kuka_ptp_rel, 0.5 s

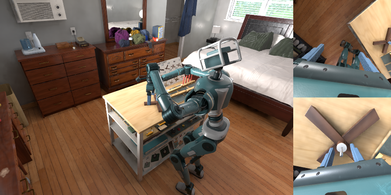R joints 85 17 -100 77 -92 78 46, 515 -59 70, 0 0 -100, 25 -97 0, 50. L joints 167 76 -132 112 -61 115 -121, 309 382 387, 0 0 -100, 39 -92 0, 110. Torso joints 379. Base. Camera -181 1126 978, 48 -68 -55, -81 -59 3

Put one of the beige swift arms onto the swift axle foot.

R: PTP_REL {A1 3.59, A2 16.06, A3 0.15, A4 20.12, A5 -0.23, A6 2.23, A7 -6.43}
L: PTP_REL {A1 -0.01, A2 0.03, A3 -0.01, A4 -0.04, A5 -0.04, A6 0.01, A7 -0.06}
